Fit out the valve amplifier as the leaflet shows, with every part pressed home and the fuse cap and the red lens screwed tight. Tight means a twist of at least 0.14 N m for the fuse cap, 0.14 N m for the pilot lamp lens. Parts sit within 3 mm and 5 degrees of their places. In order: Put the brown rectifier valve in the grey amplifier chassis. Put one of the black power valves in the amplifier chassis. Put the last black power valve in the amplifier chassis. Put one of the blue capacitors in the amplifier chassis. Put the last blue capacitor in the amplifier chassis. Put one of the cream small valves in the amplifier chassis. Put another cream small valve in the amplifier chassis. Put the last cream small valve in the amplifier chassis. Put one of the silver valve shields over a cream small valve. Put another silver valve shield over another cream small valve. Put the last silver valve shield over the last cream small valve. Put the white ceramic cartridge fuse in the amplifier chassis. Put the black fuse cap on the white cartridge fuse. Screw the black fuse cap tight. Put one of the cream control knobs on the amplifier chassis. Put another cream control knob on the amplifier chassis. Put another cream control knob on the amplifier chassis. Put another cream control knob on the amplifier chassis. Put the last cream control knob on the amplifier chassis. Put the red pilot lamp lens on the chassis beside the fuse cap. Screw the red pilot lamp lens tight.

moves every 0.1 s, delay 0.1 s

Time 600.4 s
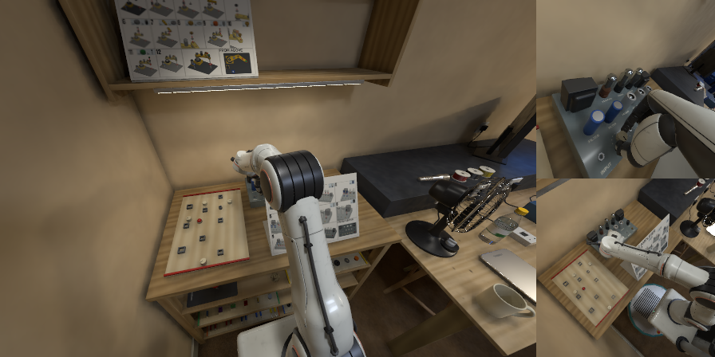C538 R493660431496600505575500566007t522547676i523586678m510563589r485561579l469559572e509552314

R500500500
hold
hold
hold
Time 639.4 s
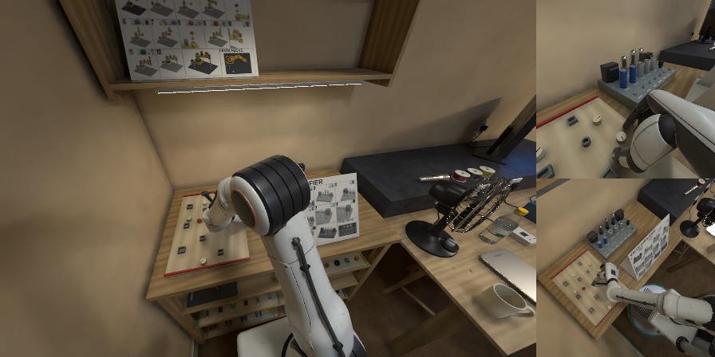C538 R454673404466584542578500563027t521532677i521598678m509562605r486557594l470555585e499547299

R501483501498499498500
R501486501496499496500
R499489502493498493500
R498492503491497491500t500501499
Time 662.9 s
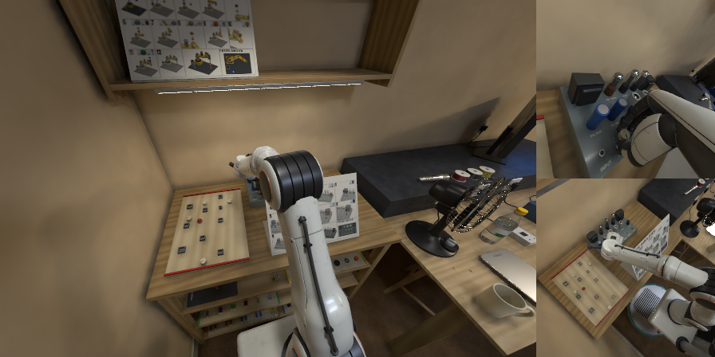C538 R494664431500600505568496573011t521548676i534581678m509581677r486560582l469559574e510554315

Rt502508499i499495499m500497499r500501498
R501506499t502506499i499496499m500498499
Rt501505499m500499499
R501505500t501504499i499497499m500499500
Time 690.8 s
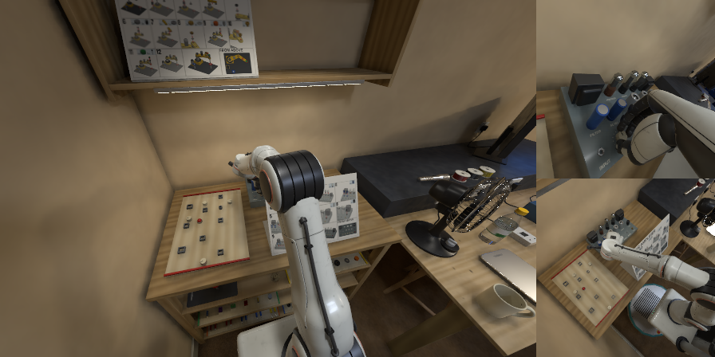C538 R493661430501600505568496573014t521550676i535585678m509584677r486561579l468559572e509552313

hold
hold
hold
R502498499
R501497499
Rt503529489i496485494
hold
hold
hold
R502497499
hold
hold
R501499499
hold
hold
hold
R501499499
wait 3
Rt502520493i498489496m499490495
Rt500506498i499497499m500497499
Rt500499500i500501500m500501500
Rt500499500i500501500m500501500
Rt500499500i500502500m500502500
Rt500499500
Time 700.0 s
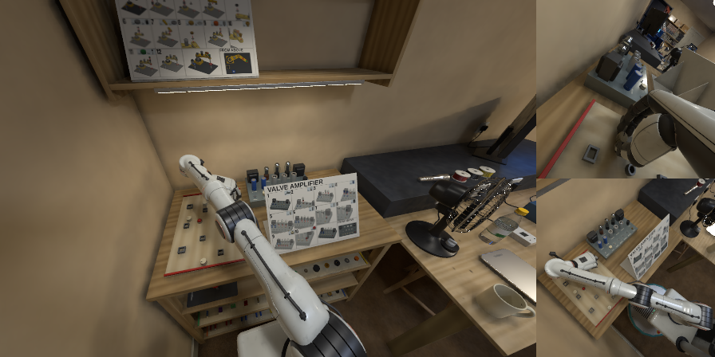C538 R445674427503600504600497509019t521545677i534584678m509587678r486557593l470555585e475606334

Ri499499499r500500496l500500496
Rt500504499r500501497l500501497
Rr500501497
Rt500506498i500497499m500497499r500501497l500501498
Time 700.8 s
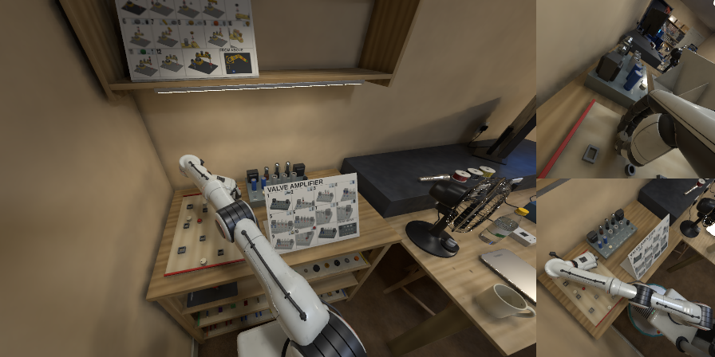C538 R445673427503600504599497510017t521547676i534585678m509586678r486559584l469558576e475604334

R501498499500489500500t501507498r499501497l500501497
R502497498500486500500t501508498m500496498r500502498
R501497498500486500500t501509498i499496499m500495498r500502498
R501498499500486500500
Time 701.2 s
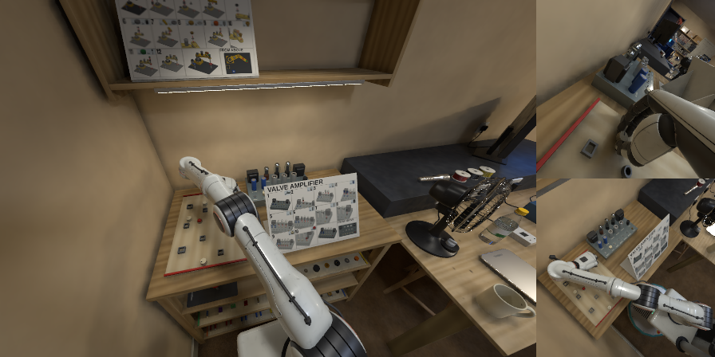C538 R445673427503600503597496525017t521547676i534585678m509586678r486560580l469559573e476593331

R501499499501485500500
R501498498501485501500t500509498
R501498498500486501500
R501498499500486500500
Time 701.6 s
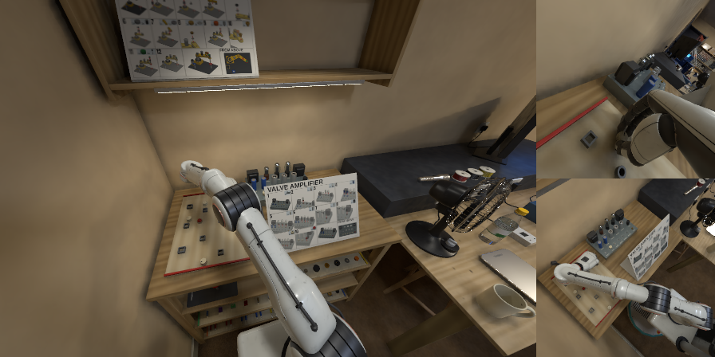C538 R445673427502600504589496546017t522547676i533585678m509585678r486561580l469559572e479581326

R501499499501485500500
R501498498501485501500
R502498499500486501500
R502498500500486500500
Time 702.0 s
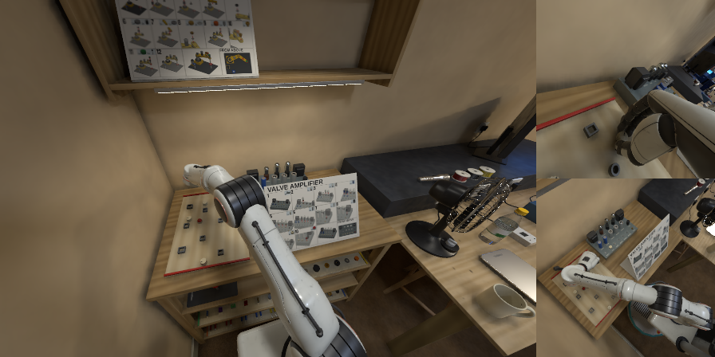C538 R445673426501600504576496564017t521548677i533585678m509585678r486561580l469559572e483573322

R502498499500486500500
R502498499501486500500
R502498499501486501500
R501499499500486501500
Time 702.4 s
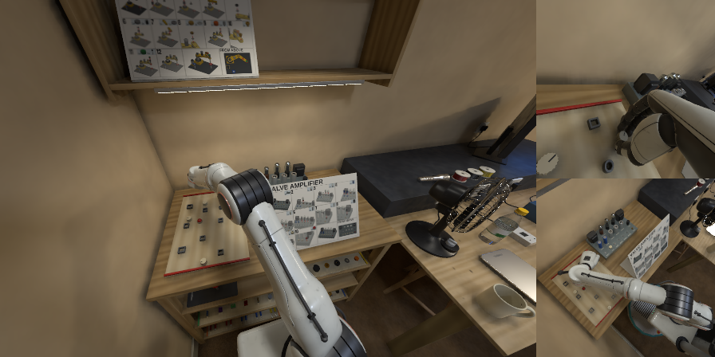C538 R445673426501600504563496578017t521548677i533585678m509585678r486561580l469559572e487567319

R501498499500486500500
R501499499500488500500
R502500499500491501500
R502500500501494501500
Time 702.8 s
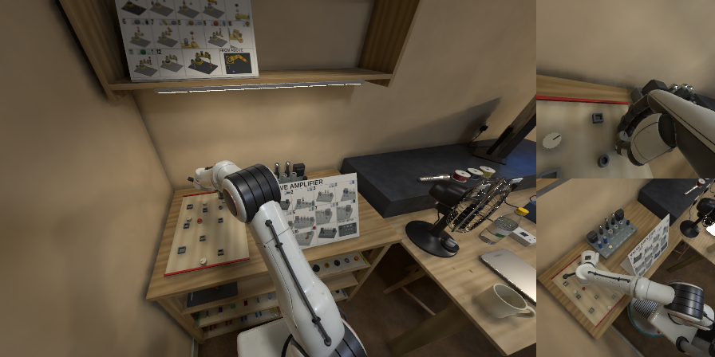C538 R445673426500600504543496590016t521548677i533585678m509585678r486561580l469559572e490562317

R502500500
R501500499500500500500
hold
hold
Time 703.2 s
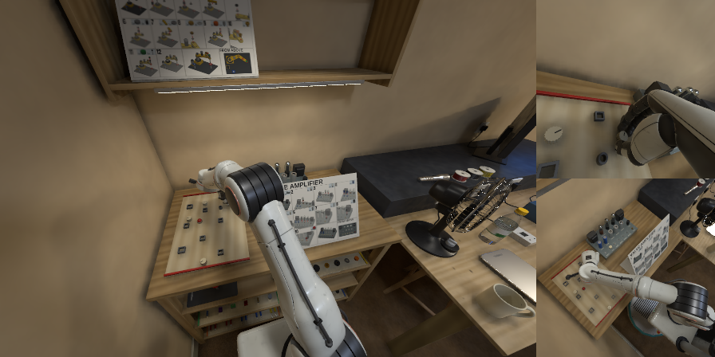C538 R445674426499600505538496592016t521548677i533585678m509585678r486561580l469559572e491561317

hold
R501499500t500504499i500498499m500498499
Rt501500500i500499500m500499500
Rt500499500i500501500m500501500
Rt500498500i500502500m500502500
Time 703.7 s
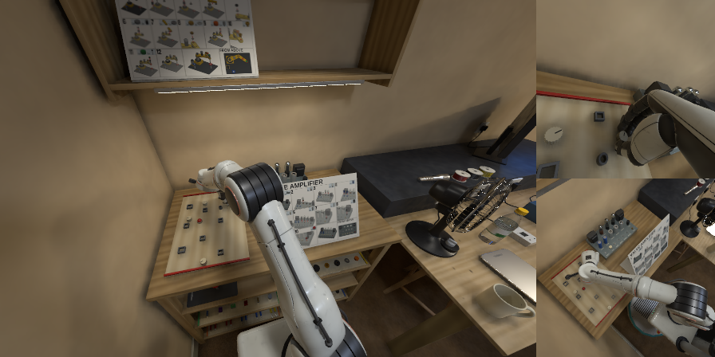C538 R445673426499600504539496592018t522547677i534586678m509586678r486561580l469559572e491561317

Rt500498500i500503500m500503500
Rt500497500i500503500m500503500
Rt500493500i500506500m500506500r500497504l501498503
Rt500492500r500495505l501496505
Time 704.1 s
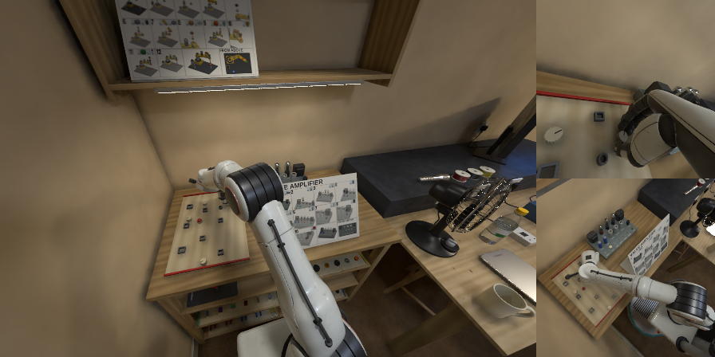C538 R445673426499600504539496592024t522544677i534589678m509589678r486561580l469559573e491561317

Rt500493500r500498508l501498507
Rr500499505l501499505
Rr500500504
Rr500500503l500500502
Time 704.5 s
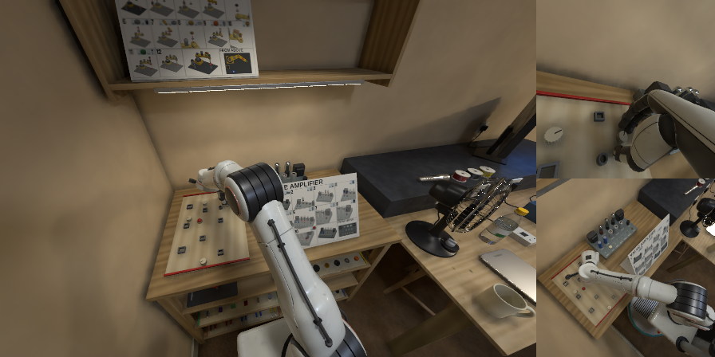C538 R445673426499600504539496592035t521537676i534593678m509594678r486557588l470556580e491561317

R501499499500501500500r500500503l500500502
R501499499500502500500t499500500r500500503l500500503
R501499499500505500500r500500503
R501498500500508500500t500501500r500500503l500500502
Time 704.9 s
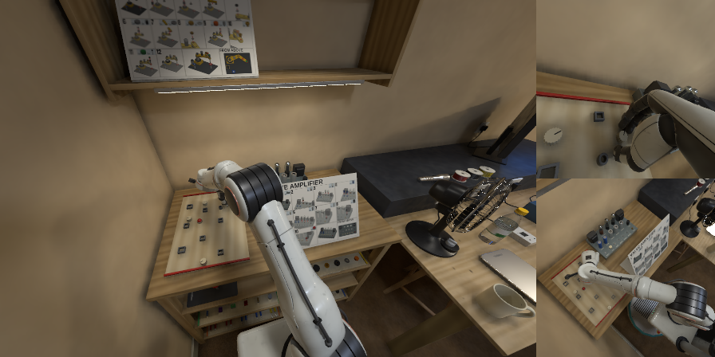C538 R445673426499600504541496591035t521537677i534593678m509594678r486557592l470556583e491562317

R501498500500511500500t500502500
R501498500500513500500l501500501
R501498499500514500500
R500498500500515500500
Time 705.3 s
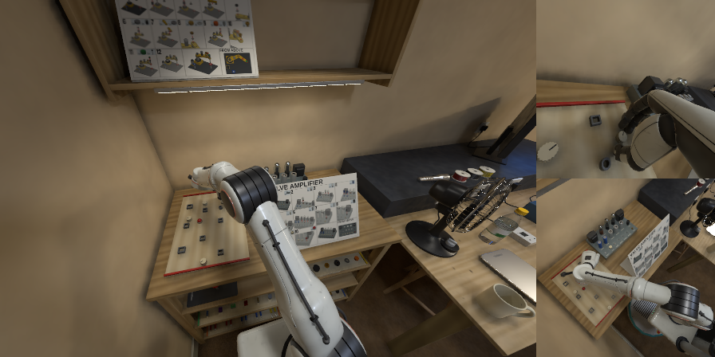C538 R445673426500600504556497583034t521539676i534593678m509594678r486557594l470556584e488565318

R501498500500515500500
R501498500500515500500
R501498500500515499500
R501499499500515499500
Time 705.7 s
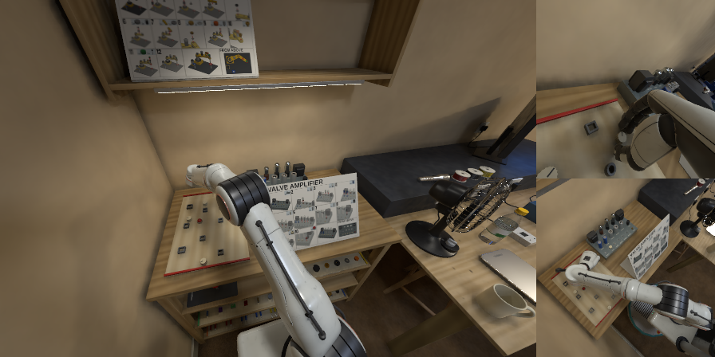C538 R445673427500600505572497570033t521539676i534593678m509594678r486557594l470556584e485570321

R501501499500515500500
R501500500500515500500
R501500500500515500500
R501500500499514500500
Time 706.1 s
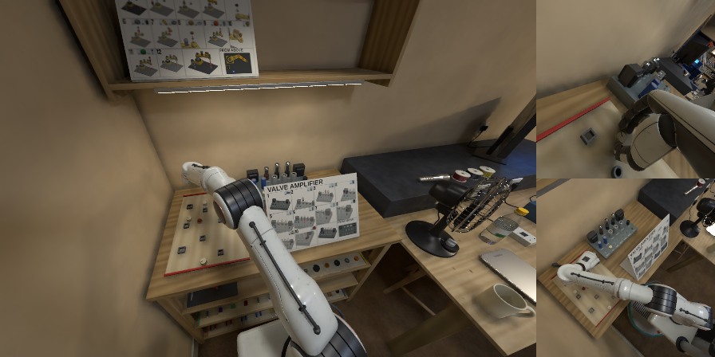C538 R446673427502600505587496549033t521539676i534593678m509594678r486557594l470556584e481578325

R501500500499513500500
R501500500500512500500
R500500499500509500500
R501499499500506500500
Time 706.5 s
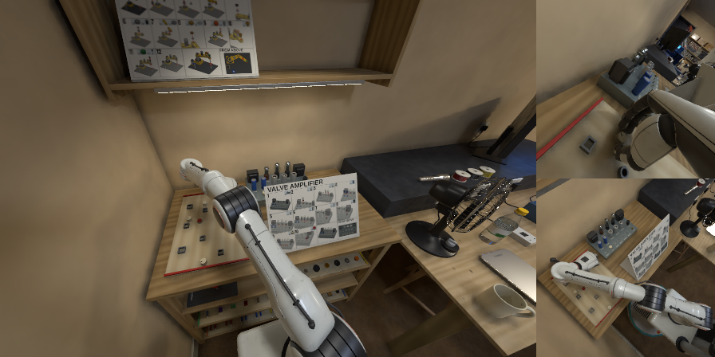C538 R446673427502600504595496531033t521539676i534593678m509594678r486557594l470556584e478587329

R501499499500503500500
hold
hold
hold
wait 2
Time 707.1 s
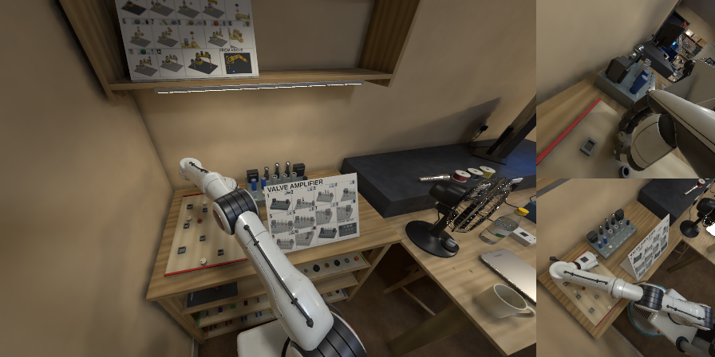C538 R446673427503600504596496527033t521539676i534593678m509594678r486557594l470556584e477590330

R502499501500504500500
R502499501500507500500
R502501501500505500500
R501500500
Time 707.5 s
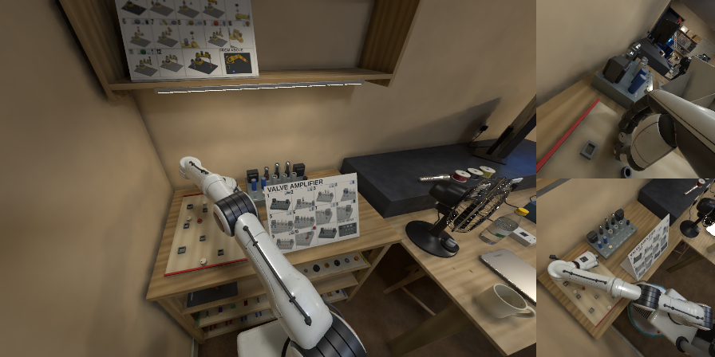C538 R446673427503600504598496521033t521539676i534593678m509594678r486557594l470556584e476594331

hold
hold
Rt500504500i500495500m500495500
hold
Rt500504500i500495500m500495500
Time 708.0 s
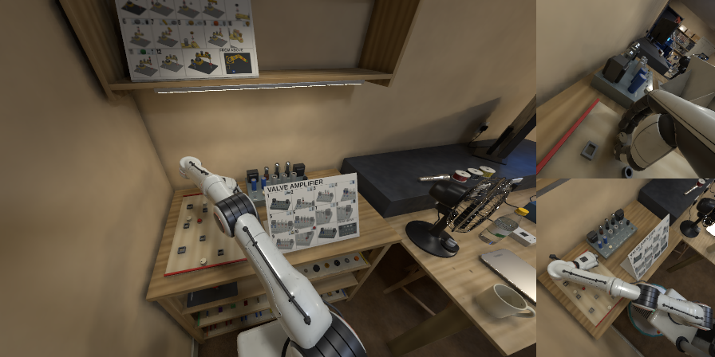C538 R446673427503600504598496521032t521540676i534592678m509593678r486557594l470556584e476596332

Rt500504500i500495500m500495500
Rt500504500i500495500m500495500
Rt500504500i500495500m500495500
Rt500499500i500495500m500499500
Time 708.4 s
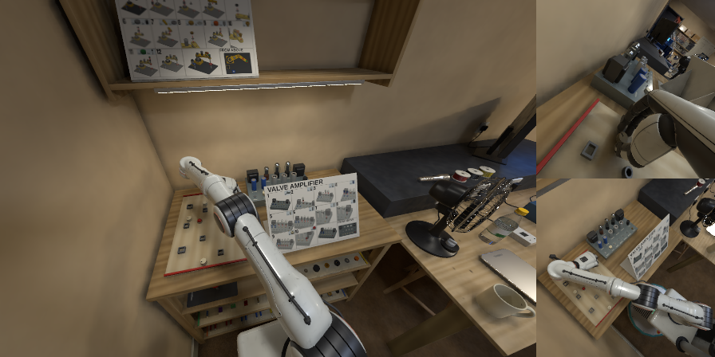C538 R446673427503600504598496521020t521545677i534585678m509586678r486557594l470556584e476596332

Ri500494500
Rt500504499i499499499m500497499r500500499
Rt501508498i499500499r500501496l500500497
Rt501507499m500497499r500500496l500500496
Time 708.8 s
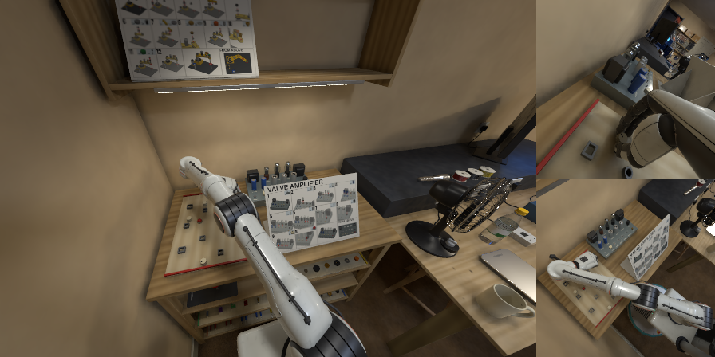C538 R446673427503600504598496521019t521543677i534581678m509585678r486557594l470556584e476596332

Rr500500496
Rr500501496l500501497
hold
hold
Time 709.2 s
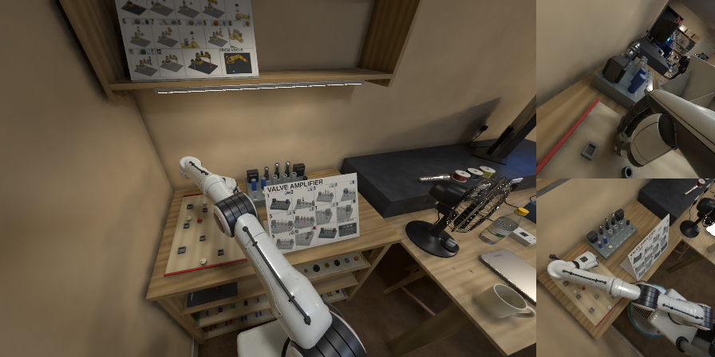C538 R446673427503600504598496521017t522545677i534583678m509585678r486557589l470556580e476596332

R501498499t500510498i499495499m499494498l500500499
R501497499t501519494i499491497m499490496r500501498l500500498
R501495499t502527491i498487496m499486494r500501496l500501497
R501493499l501501497
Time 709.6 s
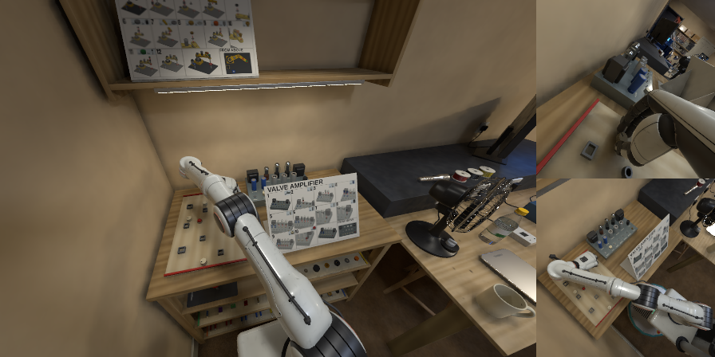C538 R446673427503600504598496521016t522546677i533583678m509584678r486558587l470557579e476595332

R502491499t502526491i497487496m499486494r499501496l501501497
R503488499t501523492i498489496m500487494r499501496l500501497
R508482498500497500500t501522493
R515477496500493500500m500488495r500502498l500501498
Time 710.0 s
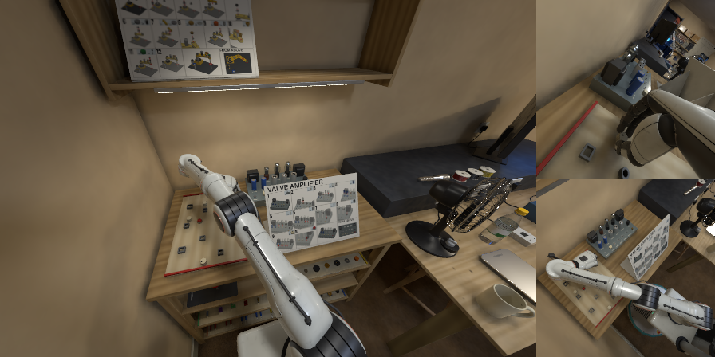C538 R446670427503600504598496521014t522547676i534582678m508584678r486560582l470558575e476594331

R523473494500490500500t501524492i497489496m499487494
R529472492500487500500t502529489i497487495m499485493r500501499
R534474492500486500500t502532488i496486494m499483492
R536477493500485500500
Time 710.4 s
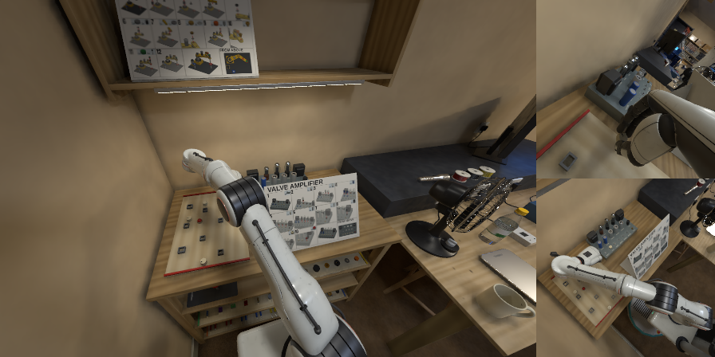C538 R455659425503600504594496535014t522547676i534581678m509584678r486561580l469559572e484574324

R541483496500485500500i497485494
R544489498500485500500
R546493500500485500500
R547493502500486500500
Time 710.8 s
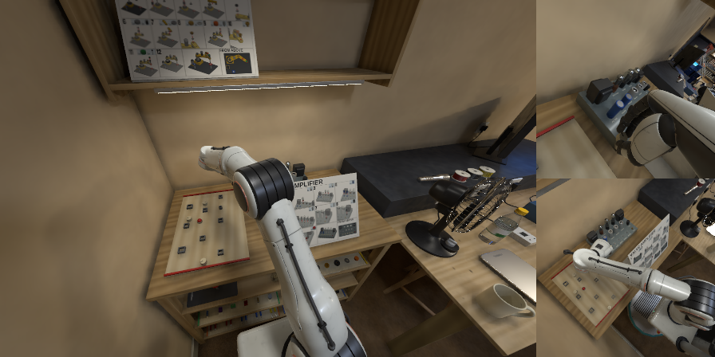C538 R471652424501600504583497556014t522547676i534581678m509584678r486561579l469559572e498556314

R545496505500488500500
R543499509500491499500
R542501513501493499500
R541503515501494500500
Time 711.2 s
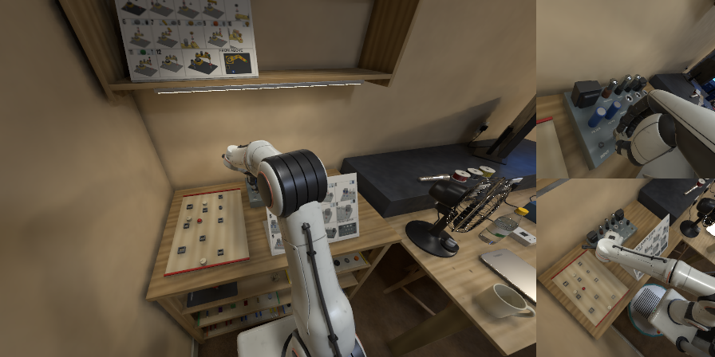C538 R488651425500600504572497569014t522548676i535581678m509584678r486561579l469559572e509549309

R533508514501496500500
R522514513501498500500
R511514509
R504511503
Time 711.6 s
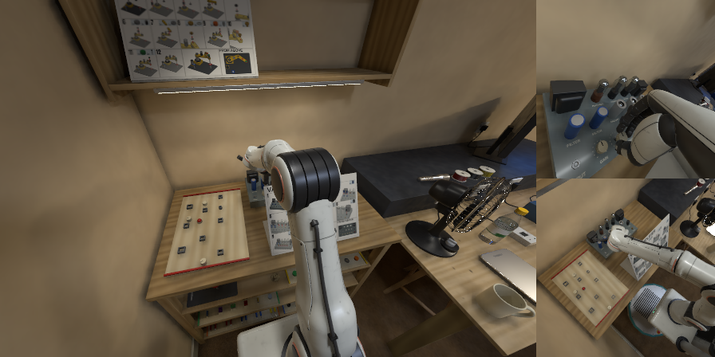C538 R502655433499600504566497575014t522548676i535581678m509584678r486561579l469559572e512549312

R500506500
hold
hold
hold
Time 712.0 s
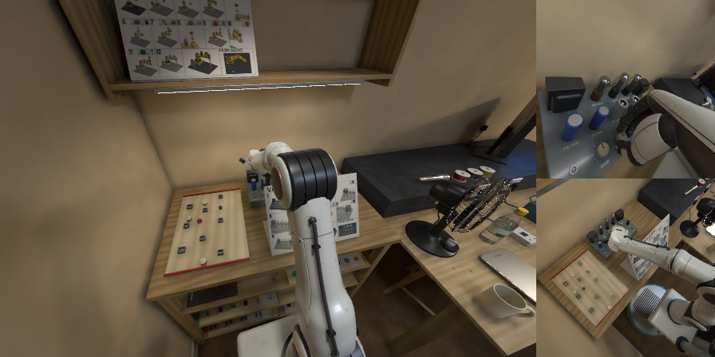C538 R505659433500600505566497575014t522548676i535581678m509584678r486561579l469559572e514550313

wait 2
R500499500500499500500
R500499501500498500500
R500500500
hold
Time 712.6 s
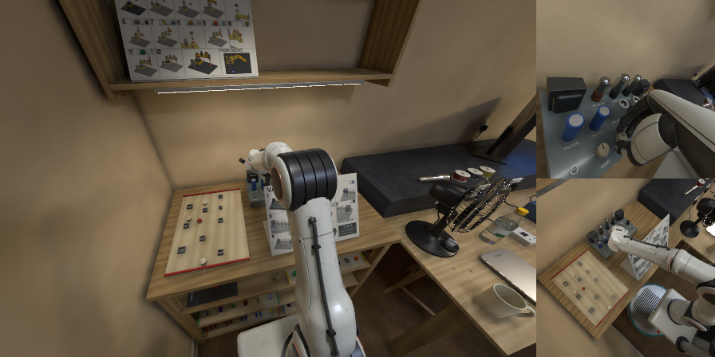C538 R504658434500600505565497576014t522548676i535581678m509584678r486561579l469559572e514550313

R501500499
R501500499
R501501499
hold
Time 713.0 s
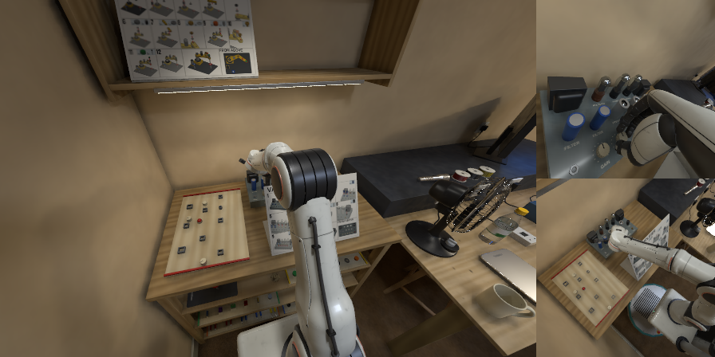C538 R504659434500600505564497576014t522548676i535581678m509584678r486561579l469559572e514550313

R500501500
hold
R501499499
hold
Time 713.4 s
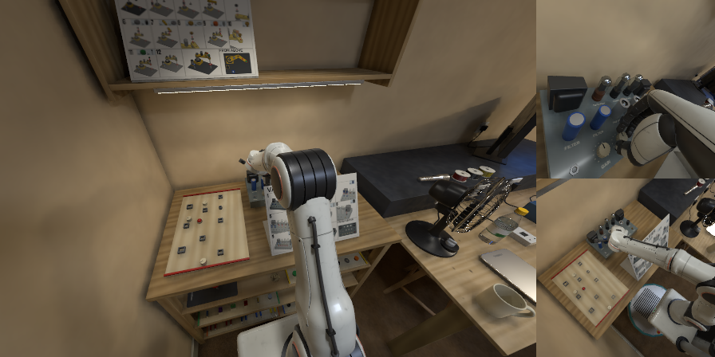C538 R503659435500600505565497576014t521548676i535581678m509584678r486561579l469559572e512550314

hold
hold
hold
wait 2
R500500499
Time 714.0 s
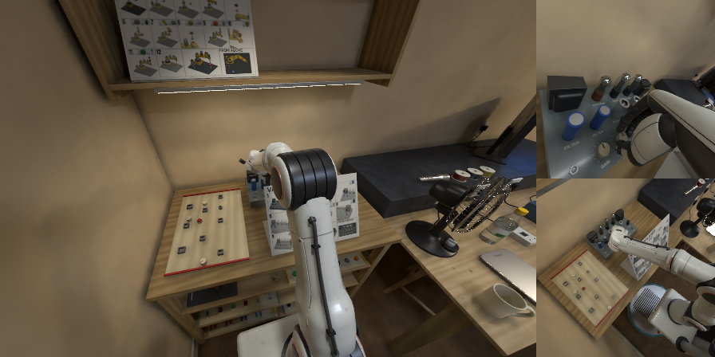C538 R505659434500600505565497576014t522548676i535581678m509584678r486561579l469559572e514550313

R500500499500499500500
R500501499
R500501499500499500500
hold
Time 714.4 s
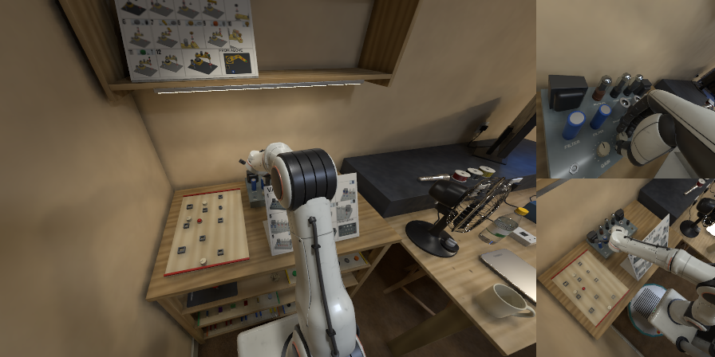C538 R503660435500600505564497577014t521548676i535581678m509584678r486561579l469559572e512550314

R500500499500499500500
hold
hold
hold
R500501499
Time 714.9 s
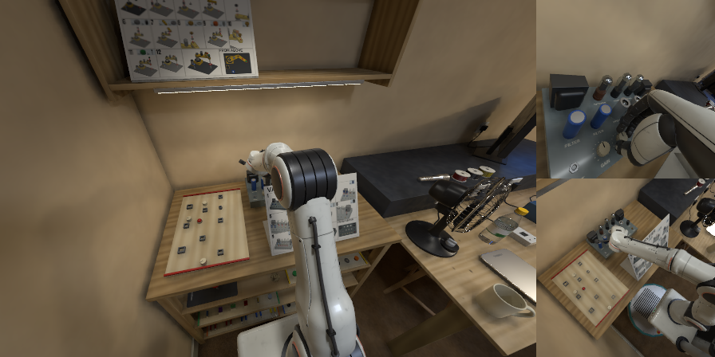C538 R504660434500600504563496578014t521548676i535581678m509584678r486561579l469559572e514550313

hold
hold
R500500499
hold
hold
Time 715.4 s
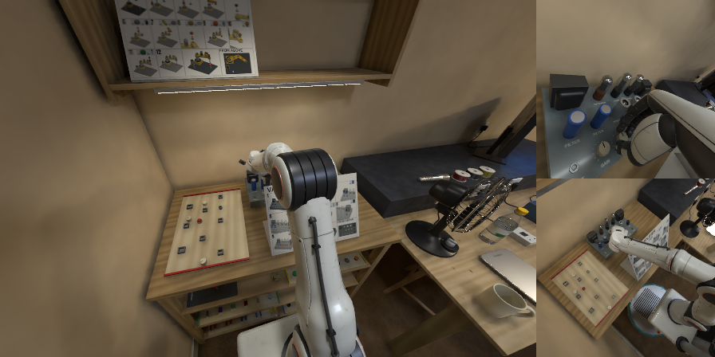C538 R503660435500600504563496578013t521548676i535581678m509584678r486561579l469559572e512550314

hold
R500502499
hold
R500503499
hold
